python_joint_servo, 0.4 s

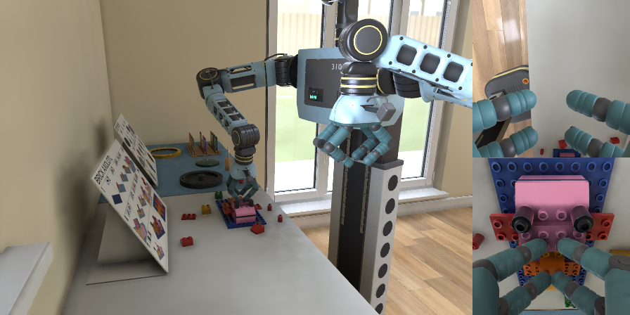R joints 83 38 -118 119 -109 78 -74, 317 -167 75, -8 -23 -97, 94 -35 1, 8, tips 18 -11 128, 19 13 128, -19 7 128, -19 -7 128. L joints 63 71 -46 112 -92 110 17, 420 340 318, 0 0 -100, 94 -34 0, 22, tips 19 19 109, 19 -19 109, -19 -19 109, -19 19 109. Torso joints 712. Base. Camera 941 733 511, -54 -80 -27, -83 56 -1
right.servo_j([1.442, 0.668, -2.067, 2.077, -1.898, 1.369, -1.285])
right.gripper.move(0.008)
right.move_thumb(0.018, -0.011, 0.128)
right.move_index(0.019, 0.013, 0.128)
right.move_middle(-0.019, 0.007, 0.128)
right.move_ring(-0.019, -0.007, 0.128)
left.servo_j([1.096, 1.241, -0.810, 1.954, -1.605, 1.912, 0.305])
left.gripper.move(0.022)
left.move_thumb(0.019, 0.019, 0.109)
left.move_index(0.019, -0.019, 0.109)
left.move_middle(-0.019, -0.019, 0.109)
left.move_ring(-0.019, 0.019, 0.109)
torso.move(0.712)
base.move(0.000, 0.000, 0.000)

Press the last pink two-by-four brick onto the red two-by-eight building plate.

right.servo_j([1.444, 0.658, -2.064, 2.068, -1.881, 1.382, -1.289])
right.gripper.move(0.003)
right.move_thumb(0.019, -0.009, 0.129)
right.move_index(0.019, 0.008, 0.128)
right.move_middle(-0.019, 0.006, 0.128)
left.servo_j([1.102, 1.232, -0.810, 1.946, -1.607, 1.920, 0.304])
torso.move(0.710)
